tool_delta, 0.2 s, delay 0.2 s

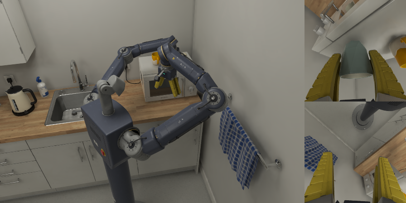R 48 773 1101, 0 100 0, -73 0 68, 110. L 143 921 1745, 18 87 46, -93 -1 36, 74. Camera 2176, -3 61 79, 100 5 0

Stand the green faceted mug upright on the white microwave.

R500500500 L495507525500499500491
